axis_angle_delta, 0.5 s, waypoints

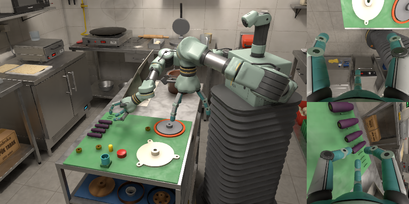R 737 -204 74, 75 -25 -62, 3 -92 40, 35, tips 0 -25 146, 22 13 146, -22 12 146. L 491 238 302, 0 0 -100, 0 -100 0, 142, tips 0 82 147, 71 -41 147, -71 -41 147. Base. Camera 823 1020 779, -22 -86 -46, -96 26 -3

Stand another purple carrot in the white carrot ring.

right position: 2.9 -1.9 -4.3; rotation: 0.05 -1.00 -0.04 0.4; gripper: 3.5; thumb: 0.0 0.1 0.0; index: 0.0 0.0 0.0; middle: 0.0 0.0 0.0
left position: 0.0 0.0 0.0
base: 0.0 0.0 0.0
